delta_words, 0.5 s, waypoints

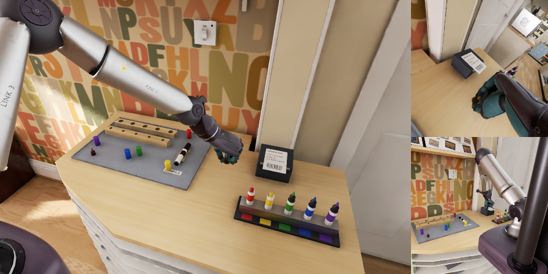R 73 516 578, 0 99 14, 100 0 -2, 5, tips 16 31 124, 16 58 126, 7 45 64, -10 43 57, -21 41 52. Base. Camera 643, 0 59 80, 100 0 0

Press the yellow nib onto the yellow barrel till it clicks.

R right 92 up 17 near 93 ccw 4 close 5t501506499i501494498m500499501r500499501l501500501 B500500500
